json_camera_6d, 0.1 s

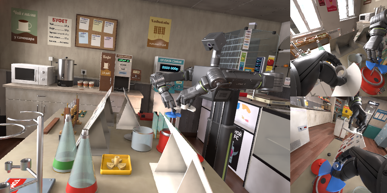R 168 79 1155, 32 93 20, 12 17 -98, 16, tips 12 24 104, 20 53 105, 5 53 105, -9 36 47, -18 35 43. L 193 38 954, -8 76 64, 99 10 0, 31, tips 12 -15 104, 19 -58 105, 5 -60 105, -8 -36 47, -19 -35 43. Base. Camera 508, 11 -98 -17
{"right": {"position": [0.168, 0.079, 1.155], "rotation": [0.939, -0.338, 0.054, 0.118, 0.172, -0.978], "gripper": 0.016, "thumb": [0.012, 0.024, 0.104], "index": [0.020, 0.053, 0.105], "middle": [0.005, 0.053, 0.105], "ring": [-0.009, 0.036, 0.047], "little": [-0.018, 0.035, 0.043]}, "left": {"position": [0.193, 0.038, 0.954], "rotation": [0.070, -0.636, 0.768, 0.994, 0.105, -0.004], "gripper": 0.031, "thumb": [0.012, -0.015, 0.104], "index": [0.019, -0.058, 0.105], "middle": [0.005, -0.060, 0.105], "ring": [-0.008, -0.036, 0.047], "little": [-0.019, -0.035, 0.043]}, "base": [0.000, 0.000, 0.000]}

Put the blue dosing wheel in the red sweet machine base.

{"right": {"position": [0.163, 0.133, 1.165], "rotation": [0.925, -0.379, 0.042, 0.117, 0.177, -0.977], "gripper": 0.001, "thumb": [0.015, 0.042, 0.098], "index": [0.019, 0.042, 0.102], "middle": [0.005, 0.044, 0.101], "ring": [-0.009, 0.036, 0.046], "little": [-0.018, 0.035, 0.043]}, "left": {"position": [0.193, 0.038, 0.954], "rotation": [0.070, -0.637, 0.768, 0.995, 0.104, -0.004], "gripper": 0.016, "thumb": [0.014, -0.031, 0.101], "index": [0.018, -0.051, 0.103], "middle": [0.005, -0.052, 0.103], "ring": [-0.008, -0.036, 0.047], "little": [-0.018, -0.035, 0.043]}, "base": [0.000, 0.000, 0.000]}
